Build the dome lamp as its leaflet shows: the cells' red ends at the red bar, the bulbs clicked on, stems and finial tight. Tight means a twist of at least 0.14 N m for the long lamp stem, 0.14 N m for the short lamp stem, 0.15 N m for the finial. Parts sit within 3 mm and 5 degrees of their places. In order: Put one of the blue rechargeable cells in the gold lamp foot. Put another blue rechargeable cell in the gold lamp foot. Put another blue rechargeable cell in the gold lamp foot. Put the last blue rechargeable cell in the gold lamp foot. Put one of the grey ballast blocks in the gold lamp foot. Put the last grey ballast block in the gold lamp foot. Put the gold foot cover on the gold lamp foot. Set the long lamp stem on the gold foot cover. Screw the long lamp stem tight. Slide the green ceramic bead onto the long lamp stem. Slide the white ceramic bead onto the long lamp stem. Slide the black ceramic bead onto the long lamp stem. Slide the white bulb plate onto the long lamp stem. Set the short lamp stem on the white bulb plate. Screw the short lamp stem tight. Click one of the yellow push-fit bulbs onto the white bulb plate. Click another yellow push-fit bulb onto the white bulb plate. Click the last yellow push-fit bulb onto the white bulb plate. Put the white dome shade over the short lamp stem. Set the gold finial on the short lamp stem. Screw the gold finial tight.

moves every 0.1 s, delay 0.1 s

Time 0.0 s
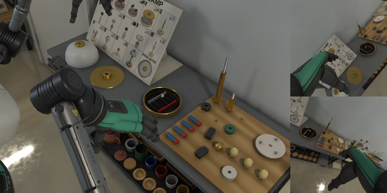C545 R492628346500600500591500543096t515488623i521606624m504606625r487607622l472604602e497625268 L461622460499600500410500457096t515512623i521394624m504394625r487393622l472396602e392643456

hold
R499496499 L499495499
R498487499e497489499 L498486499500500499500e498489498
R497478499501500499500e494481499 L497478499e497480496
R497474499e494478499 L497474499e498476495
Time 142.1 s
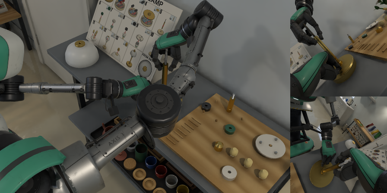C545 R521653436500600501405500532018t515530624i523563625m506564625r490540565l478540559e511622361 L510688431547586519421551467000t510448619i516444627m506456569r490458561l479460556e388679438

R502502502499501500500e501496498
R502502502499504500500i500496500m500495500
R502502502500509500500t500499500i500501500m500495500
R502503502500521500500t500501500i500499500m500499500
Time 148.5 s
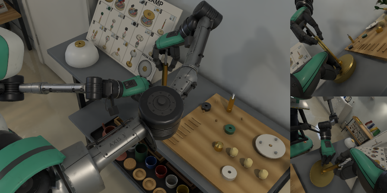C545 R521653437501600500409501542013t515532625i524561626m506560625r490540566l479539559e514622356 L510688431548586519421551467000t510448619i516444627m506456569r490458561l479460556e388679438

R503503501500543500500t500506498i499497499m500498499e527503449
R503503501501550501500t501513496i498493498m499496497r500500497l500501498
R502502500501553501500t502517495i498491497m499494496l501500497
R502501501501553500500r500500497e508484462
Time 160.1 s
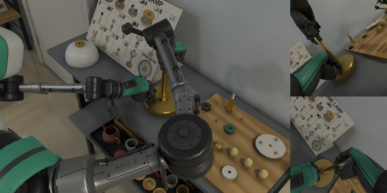C545 R521653436500600501545499589007t514536623i526559625m506557625r490543556l478542551e523613331 L510688431547586519421551467000t509448619i516443627m506456569r490458561l479460556e387679438

R501502503499503500500
R500502503499521500500e494489510
R500502503500540500500
R500502503500549500500i497480491m499486492
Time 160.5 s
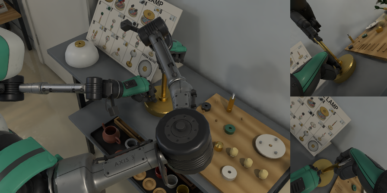C545 R520653436500600500570500572007t517536624i524561625m506555625r490543556l478542551e521609335 L510688431547586519421551467000t509447619i516443627m506456569r490458561l479460556e388680438

R500501504500548500500e482485535
R501501504500530499500e486489525
R502501504499511499500t506532484i493480491m501495497e494497511
Rm501500500
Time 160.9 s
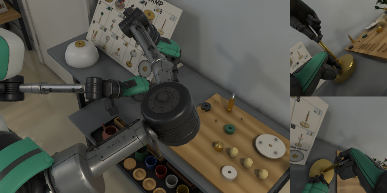C545 R520654436501600501594499534001t515537623i528559625m505547620r490543556l478542551e516606344 L510688431548586519421551467000t509447619i516443627m506456569r490458561l479460556e388680438

hold
R502502503i497479492m500501502
Rt504530485i498477490m500503502
R503502503i497474489
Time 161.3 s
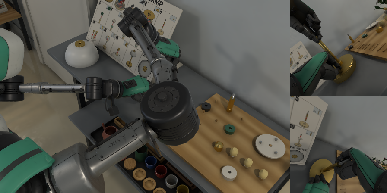C545 R519654435501600500594499533002t517538623i524563626m505547621r490543556l478542551e516606345 L510688431547586519421551467000t509447619i516443627m506456569r490458561l479460556e388680438

hold
R502502503
R502502503
Ri491476489m501499500
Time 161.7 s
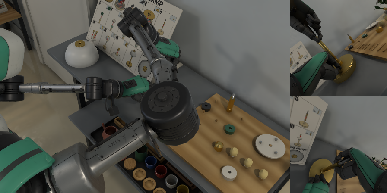C545 R519654435501600500594499533001t514539623i529560625m505550622r490543556l478542551e516606345 L510688431548586519421551467000t509447619i516443627m506456569r490458561l479460556e388680438

Lt506506503i503514496
R502502502 Li503513496
Rt508528486i491475488 Lt505506502
R502502503 Lt504507502i502512496
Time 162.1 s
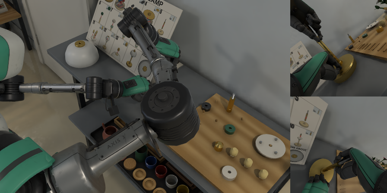C545 R519654435501600500594499533001t514540623i529561625m506550623r490543556l478542551e516606344 L510688431547586519421551467000t511448619i518443627m506456569r490458561l479460556e388680438

Rt508528486i492476489m500499500
Ri494476489m500501501 Li502511497
R503502503t504516493i497485495 Li501511497
R504501504t499502499i504496499m500501500
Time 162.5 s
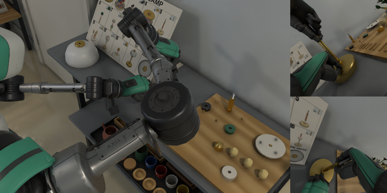C545 R519654435501600500594499533003t516539623i523564626m505548622r490543556l478542551e516606344 L510688432548586520421551467000t513450618i520444627m506456569r490458561l479460556e388680438

R504501505500496501500t499499500i501499500m500502500 Lt502504503i499512496
R504501505500491501500t499499500i501500500m500503501
R504501504500480500500t499500500i501502500m500505501 Li499513496
R503502504499464500500t499499499i501502499m500506501 Lt503504503
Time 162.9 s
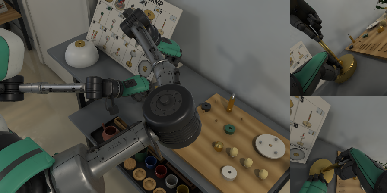C545 R520654436500600500591500542006t516535624i525565626m505547621r490543556l478542551e517606343 L510688432548586519421552467000t512449618i519444627m506456569r490458561l479460556e387680438

R503502504499452501500t499496500i500503499m501514503r500499502l500499501e514513469
R503501504500447501500t500495501i499502500m501519505r500498506l500500503e512514472 Lt504504504i499515495
R502501505500447501500t500496501i498500500m502520505r500499505l500499504e509516481
R502501505500449501500i499497500m502516504r500499503
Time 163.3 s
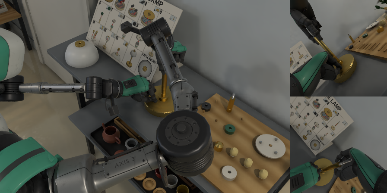C545 R520653436501600499541500591018t515532624i525568626m506561624r490541560l478541553e522611332 L510688431548586519421551467000t511448619i517443627m506456569r490458561l479460556e387680438

R504503503500450501500i499496499m501505501r500500502l501498505
R504503502500450501500i500497500m500496500r500500502l501498503
R504502503500450501500m499493499r500500502l501499503 L501520505
R503502503499449502500r500500502l500500502
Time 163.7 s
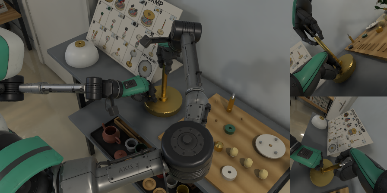C545 R521653436501600500459501591019t515531624i524564625m507566626r490541563l479539558e523621336 L510688431547586519421551467000t510447619i516442627m506456570r490458561l479460556e387680438

R503503503499450501500r500500502e485505546
R502503504499454501500m500499500r500500502
R503501503499458500500
R502502502499470500500r500499501
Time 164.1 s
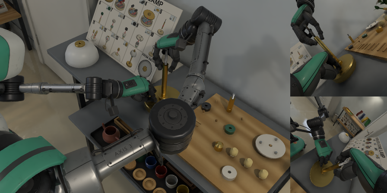C545 R521653437500600501410500543018t515531624i524563626m506564625r490541565l478539560e514623356 L510688431548586519421551467000t510447619i516442627m506456570r490458561l479460556e388680438

R501502502499487500500
R503502502499497500500
hold
R502502502
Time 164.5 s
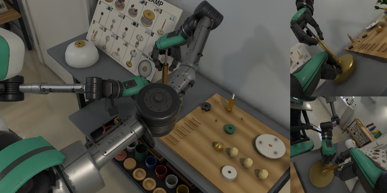C545 R521653437500600501405500532018t515531624i524563626m506564625r490540566l478539560e510622361 L510688431548586519421551467000t510447619i516442627m506456570r490458561l479460556e388680438

hold
hold
R503502502t500499500i500499500m500499500
Rt500504500i500494500m500495500
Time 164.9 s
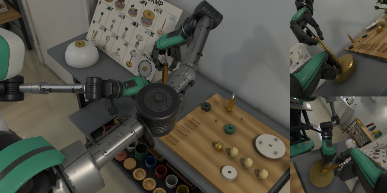C545 R521653437500600500405500532018t515531624i524563626m506563625r490540566l478539560e510622361 L510688431548586519421551467000t510447619i516442627m506456570r490458561l479460556e388680438

R502502503499501500500
R502502503499504500500i499494500m500495500
R502502502500506500500t500499500i499499499m500494500
R503503502500511500500t500501500i499497499m500499500
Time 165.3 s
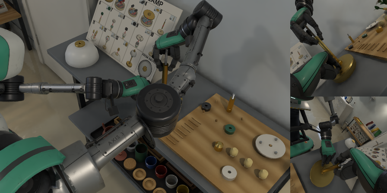C545 R521653437501600500407501536012t515532624i524560626m506559626r490540566l478539560e511622361 L510688431548586519421551467000t510447619i516442627m506456570r490458561l479460556e388680438

R503503502500517501500t502514496i498491497m499494497r500500499l501500499e515501475
R503503501500524501500t503527489i497485495m499489493r500500497l501500497
R503503501500530500500t505535483i496481492m499484491
R502502501501533500500t506533484r500500497
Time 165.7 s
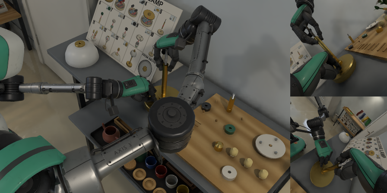C545 R521653437501600499425501566009t512534624i523558626m506558625r490540563l479539557e519623347 L510688431548586519421551467000t510447619i516442627m506456570r490458561l479460556e387680438

R502502502501533500500t508532485r500500497l501500498e513497467
R503502502500533501500t510532485l501501498
R503502501500531501500t512532485i498483493m498483491r500500497l501501498
R503502501500520500500r500500497l500500498
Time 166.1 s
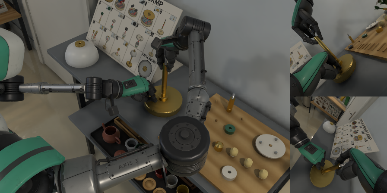C545 R520653437500600500464500593008t508535623i523556625m507559625r490540561l479540555e524621335 L510688431548586519421551467000t510447619i516442627m506456570r490458561l479460556e387680438

hold
R503502502500501500500t514532485i496485493m497482490r500501497l500500498
hold
Rt515529487i496486494m500485492l500501498
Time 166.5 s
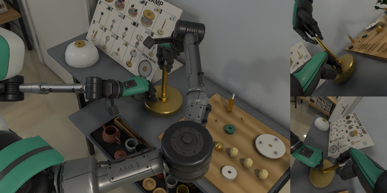C545 R521653436500600501470500595004t509536623i524557625m503554623r490540558l479540553e524621333 L510688431548586519421551467000t510447619i516442627m506456570r490458561l479460556e388680438

R502502503499503500500t515530485i496480491m504495498r499501499e499494498
R501502503499520500500i495478490l500501499
R499502502499539500500m500494497r500502499l500501499
R498502501500548500500t506528486i490486494m500493496
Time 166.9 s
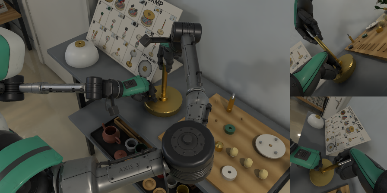C545 R522654436500600500491500600000t512539622i531556625m506551622r490541556l478541551e524618331 L510688431547586519421551467000t509447619i516442627m506456570r490458561l479460556e387679438

R498502502501548499500
R499501504500532499500e495486505
R500501505t509527487i491480493m499489495e496490505
Re498495502
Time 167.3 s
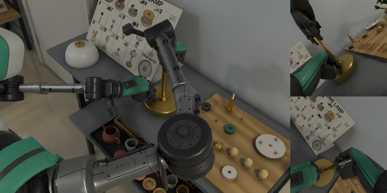C545 R521654436500600500544500590000t509541621i528559626m506551622r490543556l478542551e523612330 L510688431547586519421551467000t509447619i516442627m506456570r490458561l479460556e387680438

hold
R501501503500503500500t511530486i492480492m502489495
R500502503499519500500
R500502503499539500500
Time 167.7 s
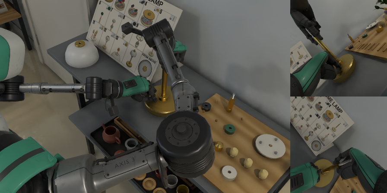C545 R521654436500600501555500583000t507541622i529556626m502549623r490543556l478542551e522610332 L510688431547586519421551467000t509447619i516442627m506456570r490458561l479460556e387680438

R500501503499549499500
R500501503500549499500i490481492m503488493e481484537
R502501503500532499500
R502500503499513499500m503485492
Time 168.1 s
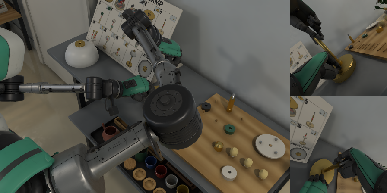C545 R520654436500600501592500538000t504545621i529553625m504554625r490543556l478542551e517606342 L510688431548586519421551467000t510447619i516442627m506456570r490458561l479460556e388680438

Rt513526487i490482492m500482491
Rt513526487i490481492
hold
R503501502i491480491m501482490
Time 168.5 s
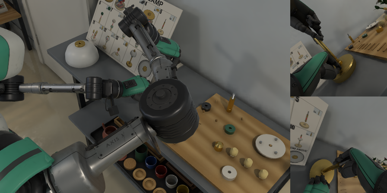C545 R520654436501600501594499533000t504544621i522559628m504553625r490543556l478542551e515605345 L510688431548586519421551467000t509447619i516442627m506456570r490458561l479460556e387680438

Ri497474489
R500500503t513529485i498473489
R498500504499499501500i491476490
hold
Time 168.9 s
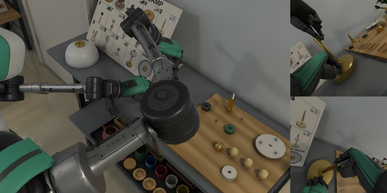C545 R521654436501600500595499532000t508544622i526557627m505552625r490543556l478542551e516605344 L510688431547586519421551467000t509447619i516442627m506456570r490458561l479460556e387680438

hold
R501502502500500500500
hold
hold
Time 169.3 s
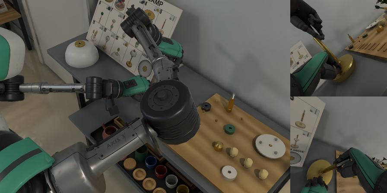C545 R522654436502600501595498532000t509545622i527555627m505553625r490543556l478542551e516605344 L510688431547586519421551467000t509447619i516442627m506456570r490458561l479460556e387680438

hold
R497501504499498501500t510526487i492479491r499500500
R496500505499496501500t508515493i495488495m500492494r499499502l500499501
R496500504499492501500t507497500i498501498m501504498r500498507l501498505
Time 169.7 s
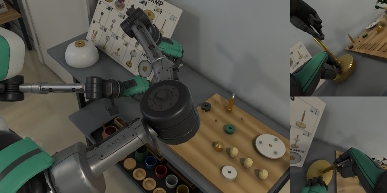C545 R522654436502600501594498533000t509545622i526556627m505553625r490543556l478542551e516605344 L510688431547586520421551467000t509447619i516442627m506456570r490458561l479460556e387680438

R497501503499485501500t507485502i499505498m501511500r500498506l501498508
R497501503499470502500t507483503i498509499
R499501503499456502500t508484503i498505498r500500502e514511471
R502502502499450501500i498502498r500500502l500500502
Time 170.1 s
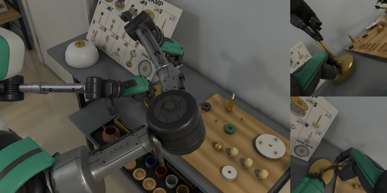C545 R520653436500600500572500569020t515530624i524565626m506564625r490540563l479539558e520608336 L510688431548586519421551467000t509446619i516442627m506456570r490458561l479460556e387680438

R503502501499449501500t500499500i499499499r500500502
R503502501500450501500t498503500i500498500m500499500r500500502e509519485
R504502502500450501500r500500502
R504502503500450501500i500497500
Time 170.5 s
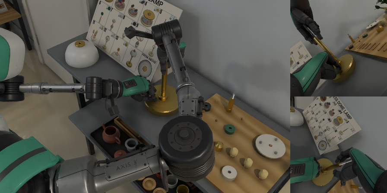C545 R521653436501600499505501600020t515529624i524565625m506564625r490540565l479539560e524616330 L510688431548586519421551467000t509446619i516442627m506456570r490458561l479460556e388680439

R503502503500449501500
R503503502500449501500i499497500e494513530
R502503503499451502500
R502502502500468501500i500497500
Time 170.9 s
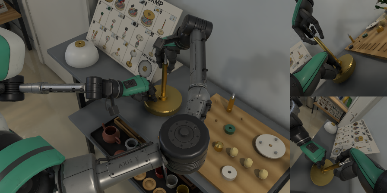C545 R521653437501600500435500576019t515530624i523564626m506564626r490540566l479539560e521622343 L510688431547586520421551467000t509447619i516442627m506456570r490458561l479460556e387679438

R502503502500488501500i500497500
R503501501i501500500 L501520503
hold
hold
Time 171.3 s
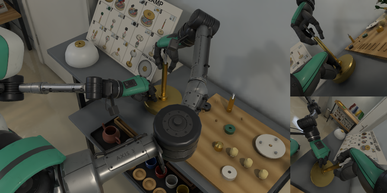C545 R521653437500600500427500569018t515530624i524563626m506564626r490540566l479539560e520622345 L510688431548586520421551467000t509446619i516442627m506456570r490458561l479460556e387679438

Ri499500500
Rm500499499
hold
Rt500502500i500497500
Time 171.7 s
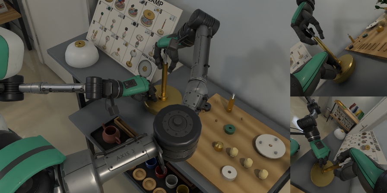C545 R521653437500600500428500569019t515530624i523563626m506564625r490540566l479539560e520622345 L510688431548586519421551467000t509446619i516442627m506456570r490458561l479460556e387679438

R502502503t500505500i500499500
R503502504500501500500m500499500
R503502504500503500500t500504500m500500501
R503502504500506500500t500504500m500501500
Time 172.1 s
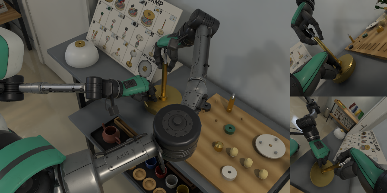C545 R521653437500600500428500570014t515534624i524563626m506563625r490540566l479539560e520622346 L510688431548586519421551467000t509446619i516442627m506456570r490458561l479460556e387679438

R502502503500511500500t501508497i499494498m500496498r500500499l500500499
R502502502500516500500t501516494i499490497m500492497r500500497l500500497
R502502502500521500500t502520492i499488496m499491496l501500497e506494479
R502501502500526500500t503521492i498488496m499493497r500500497
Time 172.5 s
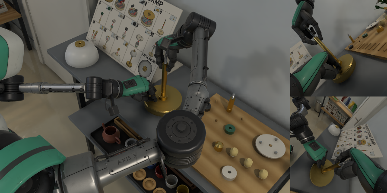C545 R521653437500600500443500582010t514536624i524561625m506559624r490540564l478539558e521622342 L510688431548586520421551467000t509446619i516442627m506456570r490458561l479460556e387679438

R502501502500528500500t504522490i497487495r500500497l501501498
R502501502500527500500t506523491i497486495m500494498l501500498
R502501502501518500500t508525489i497485494m500493497r500500497l500500498
Rt510528487i496483494m500491496r500500497l500500498
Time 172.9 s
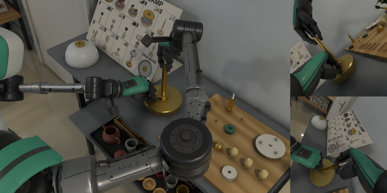C545 R521653437501600500479500598007t510537623i525560625m505558623r490540561l479540555e524619333 L510688431548586520421551467000t509446619i516442627m506456570r490458561l479460556e387679438

Rt511531485i496483493m500489495l500500498
Rt512531485i496482493r500501497l500501498
R502501503499501500500l500501498
R502501503499509500500t513531485
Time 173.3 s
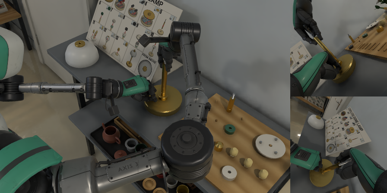C545 R521653437501600501482500598006t510538623i526559625m506558623r490541557l479540552e524618332 L510688431547586520421551467000t509446619i516442627m506456570r490458561l479460556e387679438

R502501502500517500500e499489495
R502501502500521500500t514531484r499501499l500501499
R502501502500521500500
R502501502500514501500
